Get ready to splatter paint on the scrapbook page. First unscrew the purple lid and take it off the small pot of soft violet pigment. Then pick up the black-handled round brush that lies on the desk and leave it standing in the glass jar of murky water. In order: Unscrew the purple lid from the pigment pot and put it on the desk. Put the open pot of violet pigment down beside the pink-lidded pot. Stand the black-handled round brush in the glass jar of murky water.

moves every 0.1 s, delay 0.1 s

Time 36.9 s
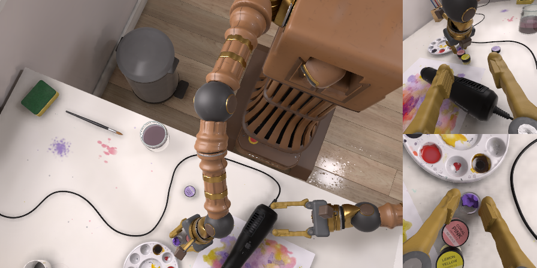C579 R486787225449582473453499588028e512706311 L549754243403524497495495600050e676723262

hold
R501499503500500500515
R501499503
hold
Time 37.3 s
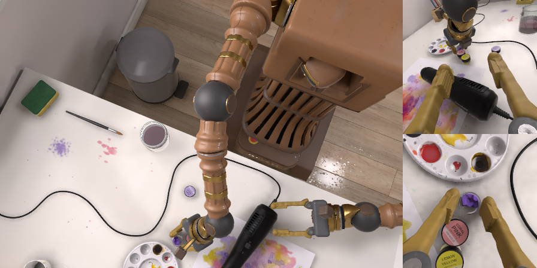C579 R486787225449582473453499588043e512706311 L549754243403524497495495600050e676723262

hold
R501496504
R501482503
R501466504499501500500
R499448506499502500500
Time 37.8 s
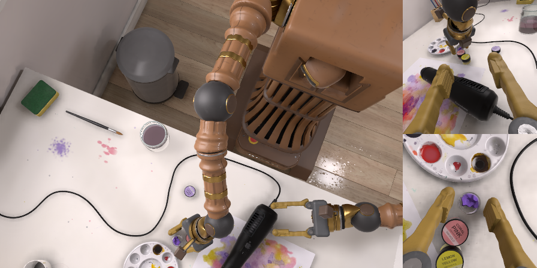C579 R486785225449582474453499588043e512704312 L549754243403524497495495600050e676723262

R496441511500504500500
R486445522500508499500e491485509
R476456535500513498500
R466471547500517498500
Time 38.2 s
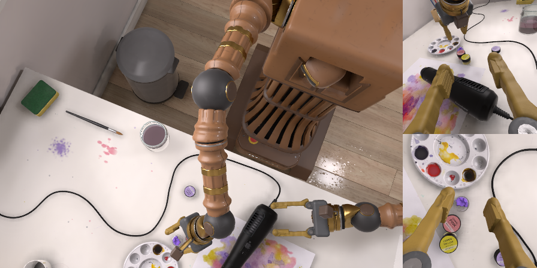C579 R483767229448582476458500591043e508692318 L549754243403524497495495600050e676723262

R461482554500519498500
R459490557501519498500
R458493558501519497500e473498520
R458496559501519497500e472501520
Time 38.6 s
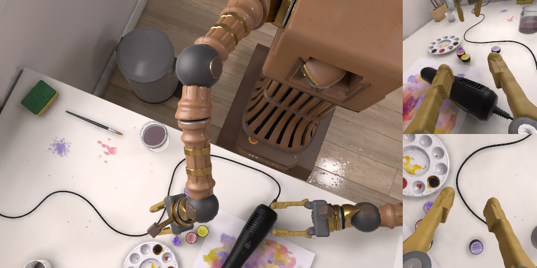C579 R471761245447584486477501597043e500684328 L549754243403524497495495600050e676723262

R458497560501519497500e473503520
R458500559501519498500e476504520
R458501559500518498497e476506520
R459504558500517498500e476508520
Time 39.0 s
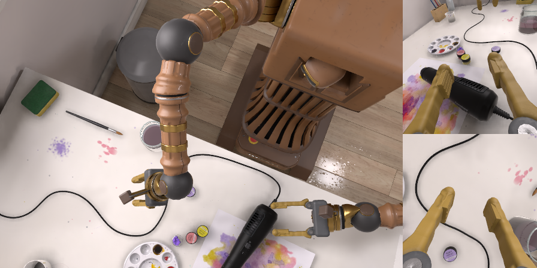C579 R457761264448585498498501600043e490680339 L549754243403524497495495600050e676723262

R459506558501515498495e476510520
R459508558501514498500e477512519
R459510558501513499500e478513519
R460512558501513499500e479516518
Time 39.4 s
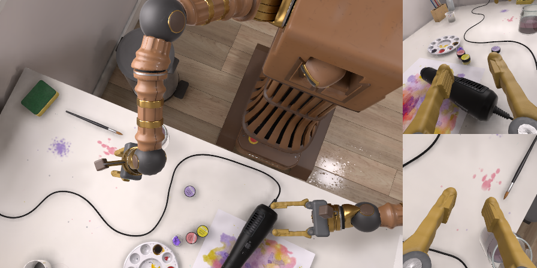C579 R443763283451587507515501599038e482680351 L549754243403524497495495600050e676723262

R460513557501513499496
R460513556500513498500
R462513555500513498500
R466512550500512499500
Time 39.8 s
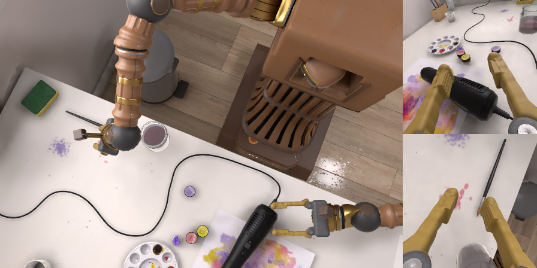C579 R430768301454588514529500596034e475683362 L549754243403524497495495600050e676723262

R472509541501510499500
R482505527
R492501515501503500503
R498500507
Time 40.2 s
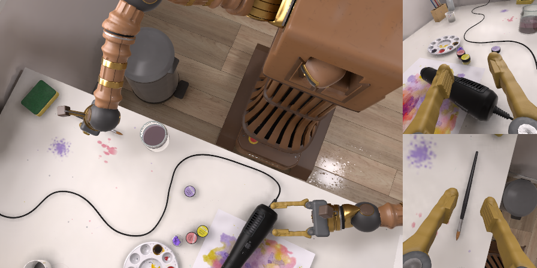C579 R421771313457588519539499592034e473685367 L549754243403524497495495600050e676723262

hold
R501499502500500501495
hold
hold
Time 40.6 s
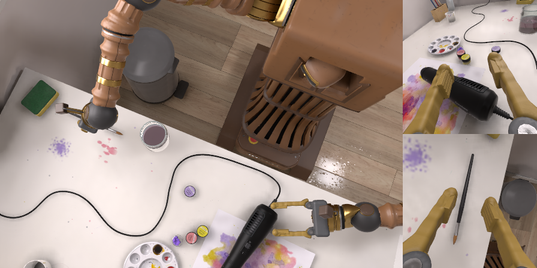C579 R420771313457588519539499592032e473685367 L549754243403524497495495600050e676723262

hold
hold
R496512503500500500492e495518483
R492526504500499500487
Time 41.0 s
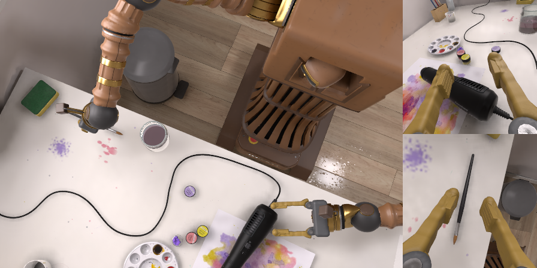C579 R420772313457588519539500592024e473685367 L549754243403524497495495600050e676723262

R489536505
R491536505
R495530504
R498525503
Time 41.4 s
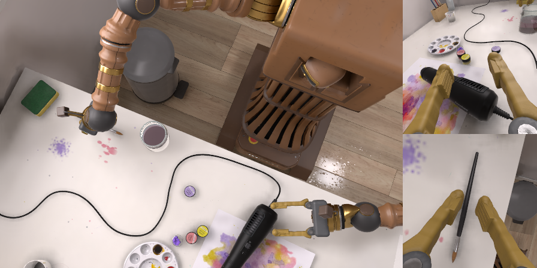C579 R417784314457588519539499592019e470692364 L549754243403524497495495600050e676723262

R500519503
R501513502
R501507502
hold
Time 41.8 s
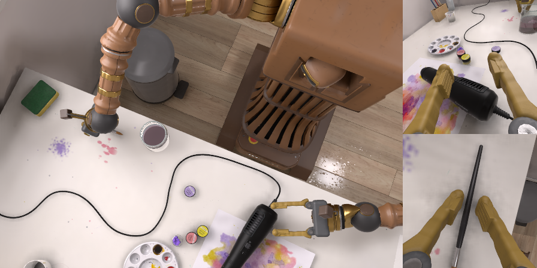C579 R417789314457588519538499592019e470695361 L549754243403524497495495600050e676723262

hold
hold
R501502502
R501503502500499500489
hold
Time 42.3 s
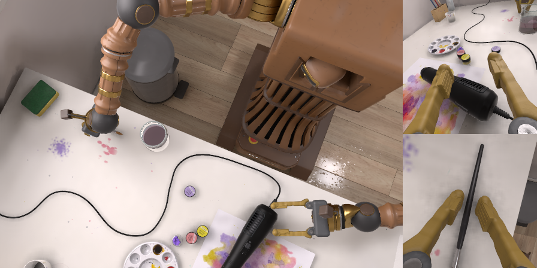C579 R417790314456588519538500592018e470695361 L549754243403524497495495600050e676723262

R501504503 L500499502
hold
hold
R501503504500501500497
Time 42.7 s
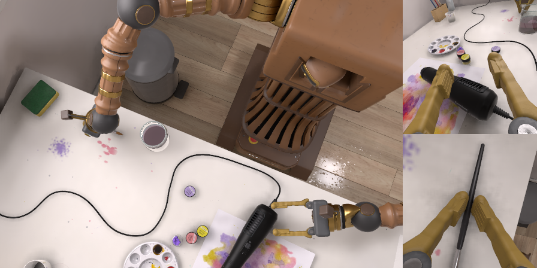C579 R417790314456588518538500593007e470695361 L549754243403524497495495600050e676723262

hold
hold
hold
R501490503
R501475503501499501500e502499495
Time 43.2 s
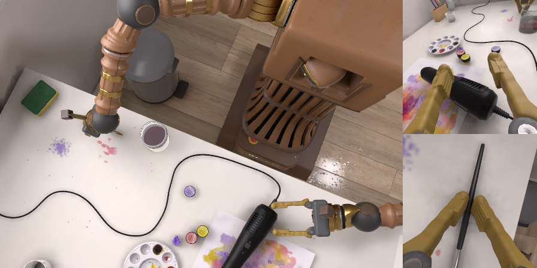C579 R417790314456588518538500592006e470695361 L549754243403524497495495600050e676723262

R502456502502498506500
R504443501503497512507
R505433500504495518500
R501511503499501497500e497517484 L501499502
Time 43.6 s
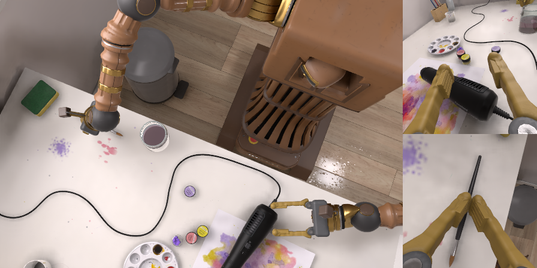C579 R417777313449584518536501593004e473685365 L549754243403524497495495600050e676723262

R499533504
hold
R498511503499501497500
hold
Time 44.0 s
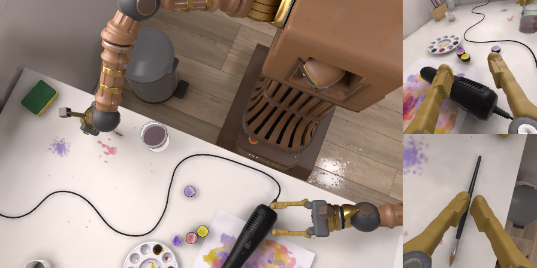C579 R417783314454587518537500593004e471691364 L548754243403524497495495600050e676723262

R502500502500500500515
R502505503499502498500
R504508504499503497500
R503513504
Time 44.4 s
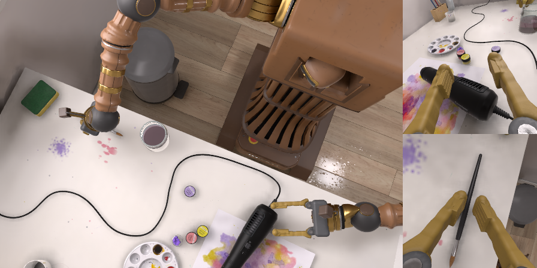C579 R418783314455587518538500593019e470691364 L549754243403524497495495600050e676723262

R501516503
R501515503500501500500
R501510502
R501506502
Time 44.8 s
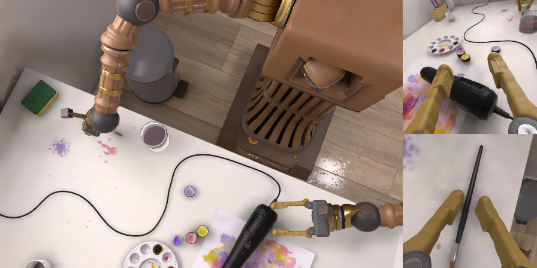C579 R418788314457588519540500592019e470694362 L549754243403524497495495600050e676723262

hold
hold
R501501503
R501503503500500500491
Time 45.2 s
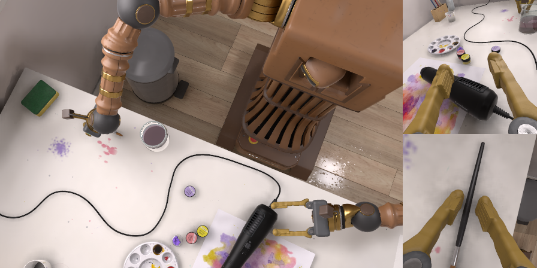C579 R418790314457588519540500592019e470694361 L549754243403524497495495600050e676723262

R501503503500500500491
R501503503500500500491
R500503502500500500496
hold
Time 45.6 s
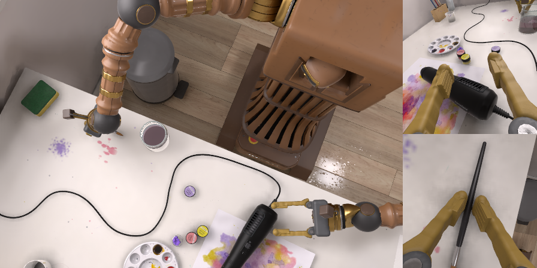C579 R418790314457588519540500592010e470694361 L549754243403524497495495600050e676723262

hold
hold
hold
hold
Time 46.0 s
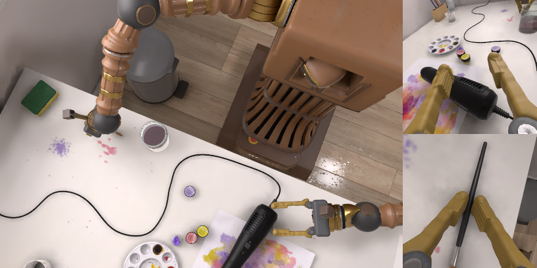C579 R418790314457588519540500592007e470695361 L549754243403524497495495600050e676723262

hold
R502489503
R503475502500500501500e503496496
R504455501501498507500e508483498
R506441501502496513500e514474495
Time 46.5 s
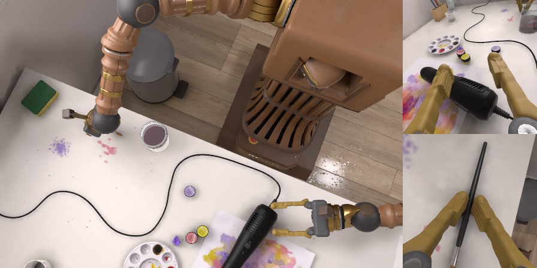C579 R418786314456588519540500592007e471691364 L549754243403524497495495600050e676723262

R506434500504495518500e521467491
R507431500505494521500e525465488
R512432498505494522500e528466484
R518437496505494522500e530469480
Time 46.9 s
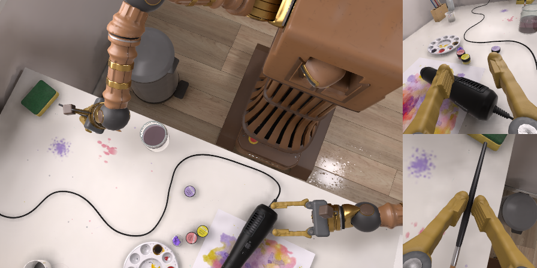C579 R420765313439577518533504594007e478677366 L549754243403524497495495600050e676723262

R523449495506494523500e531475474
R525461494506494523500
R527472494506494523500
R529479493505494523500
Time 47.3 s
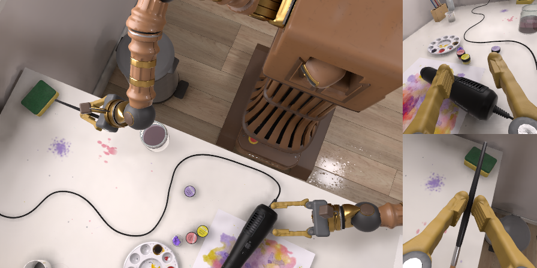C579 R428749311420558517525506597007e489667361 L549754243403524497495495600050e676723262

R533484492505493523500
R536487491505493522500e528504451
R538488490505493522500e529509450
R539490489505494522500e529513449
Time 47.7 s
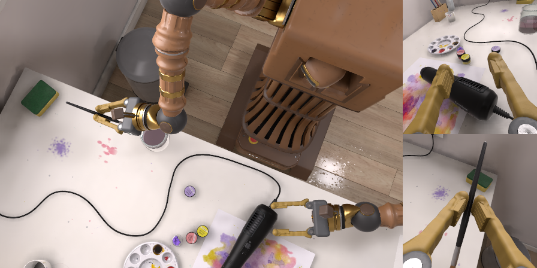C579 R439744307407534513516505599007e499664349 L549754243403524497495495600050e676723262

R540491489505493522500e532517448
R540491489505494522500e532520449
R536492491505494520500
R530493492504495517500
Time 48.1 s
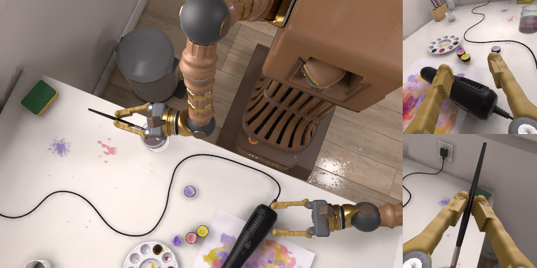C579 R451741303401509507507502600007e510667335 L549754243403524497495495600050e676723262

R520495495502497511500
hold
R504498501500500502500
hold
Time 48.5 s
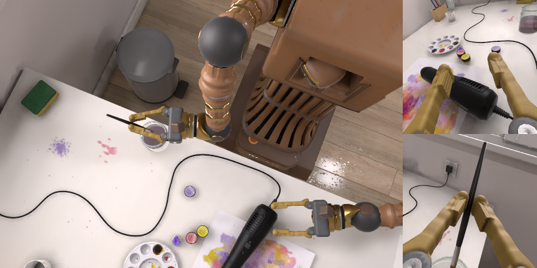C579 R458739301400497503503500600007e515670330 L549754243403524497495495600050e676723262

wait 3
R500500502
hold
hold
R504514502
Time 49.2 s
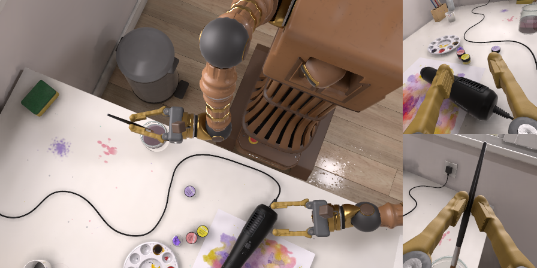C579 R458739301400497504504500600007e515670330 L549754243403524497495495600050e676723262

R509529502e495532475
R513542502e495543468
R513545502e494547468
R511541503
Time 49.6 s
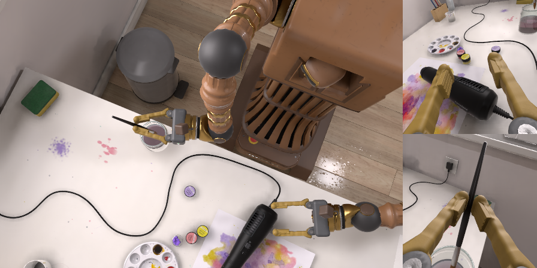C579 R460749302400497504504500600007e514679323 L549754243403524497495495600050e676723262

R509535502
R506529502
R505524502e506530482
R503516502
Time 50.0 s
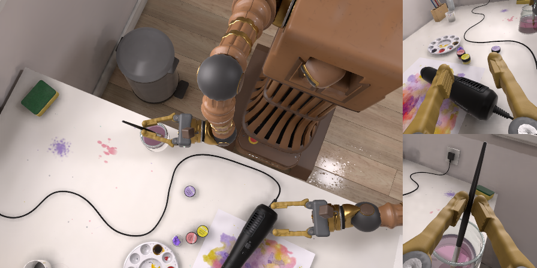C579 R463760302400496504504500600007e515688317 L549754243403524497495495600050e676723262

hold
hold
hold
hold
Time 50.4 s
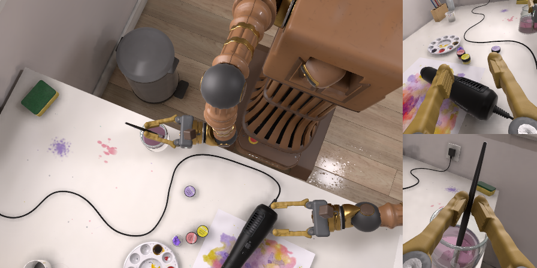C579 R463764302400496504504500600007e516690315 L549754243403524497495495600050e676723262

R501499501500500500510
hold
hold
hold
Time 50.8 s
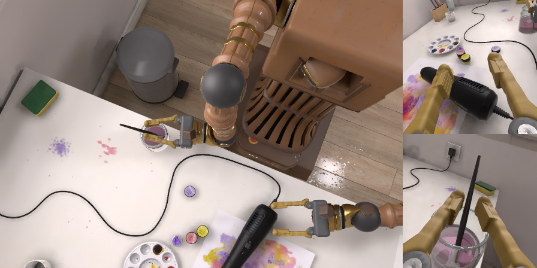C579 R464764302400496504504500600017e516690315 L549754243403524497495495600050e676723262

R506496502
R517489501
R531480500e531489496
R545471500
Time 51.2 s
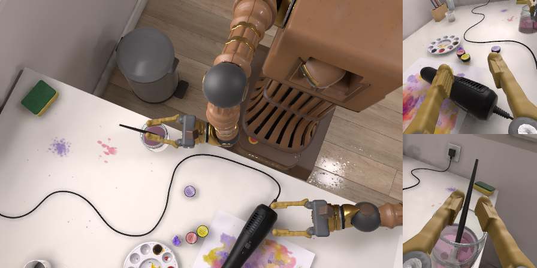C579 R468761302400497503503500600017e519687315 L549754243403524497495495600050e676723262

R551468500500500500538
R550469500
R538476501
R523485501
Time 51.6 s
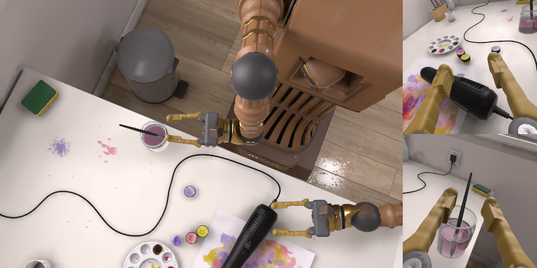C579 R483751301400497503503500600055e532678318 L549754243403524497495495600050e676723262

hold
hold
hold
hold
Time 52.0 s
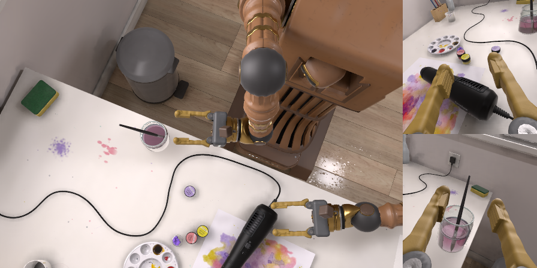C579 R486749301400497503503500600055e534677319 L549754243403524497495495600050e676723262

hold
hold
hold
R502500501
hold
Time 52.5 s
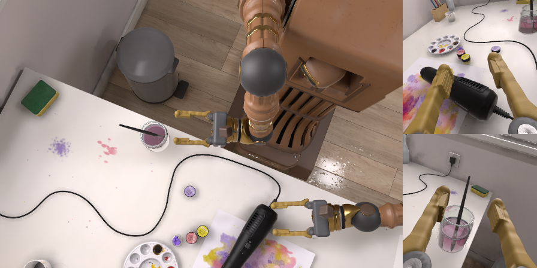C579 R486749301400497503503500600055e534677318 L549754243403524497495495600050e676723262

hold
hold
hold
hold
hold
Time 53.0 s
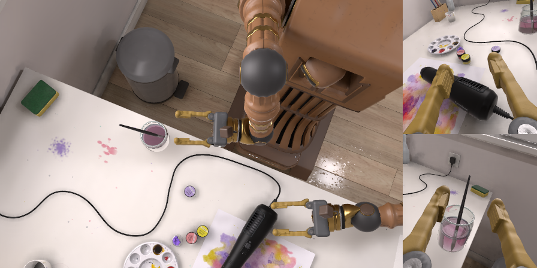C579 R486750301400497503503500600055e534677318 L549754243403524497495495600050e676723262

hold
hold
hold
hold
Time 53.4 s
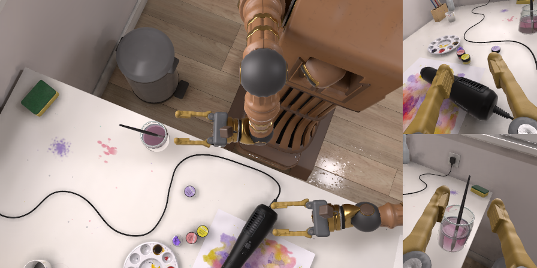C579 R486750301400497503503500600055e534677318 L549754243403524497495495600050e676723262

hold
hold
hold
hold
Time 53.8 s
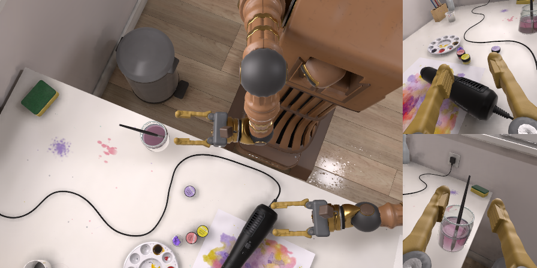C579 R486750301400497503503500600055e534677318 L549754243403524497495495600050e676723262

hold
hold
hold
hold
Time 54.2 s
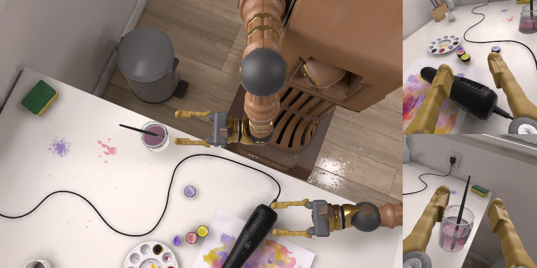C579 R486750301400497503503500600055e534677318 L549754243403524497495495600050e676723262

done
